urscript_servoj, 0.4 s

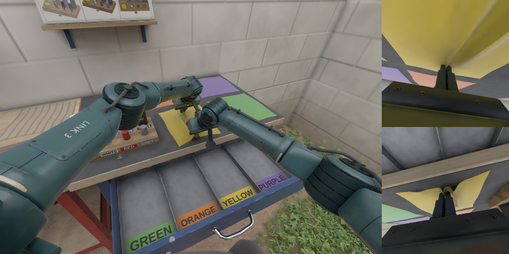R joints 71 -6 -76 58 52 -60 23, 596 150 862, 44 38 -82, -65 76 0, 3. L joints 87 8 -116 29 78 -60 72, 732 258 859, 44 37 -82, -64 77 0, 2. Torso joints 347. Base. Head 17 39. Camera 111 25 1287, 74 23 -63, 29 -96 0
servoj([1.2307, -0.0971, -1.3185, 1.0124, 0.9025, -1.0448, 0.4046]) # right
rq_move(248) # right
servoj([1.5233, 0.1467, -2.0208, 0.5071, 1.3583, -1.0474, 1.2553]) # left
rq_move(250) # left
set_torso([0.347])
set_base([0.000, 0.000, 0.0000])
set_head([0.2988, 0.6788])

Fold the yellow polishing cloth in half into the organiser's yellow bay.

servoj([1.2861, -0.0799, -1.2871, 1.0699, 0.9368, -1.1376, 0.4157]) # right
rq_move(242) # right
servoj([1.6205, 0.1781, -2.0668, 0.5960, 1.4265, -1.1014, 1.2598]) # left
rq_move(252) # left
set_base([0.000, 0.000, -0.0002])
